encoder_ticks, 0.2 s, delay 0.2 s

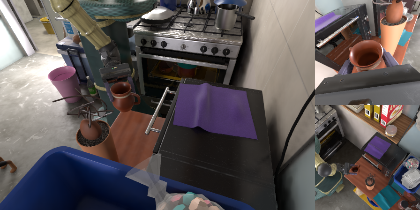R joints 97 76 16 130 -30 -77 -28, 236 -447 981, 58 -70 -41, -77 -64 0, 74. Torso joints 890. Camera 526 -869 1409, -25 67 -70, 95 32 -3
3154,2911,2228,3526,1705,1169,1726,74,890

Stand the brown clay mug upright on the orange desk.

3141,3073,2189,3371,1661,1157,1737,64,894
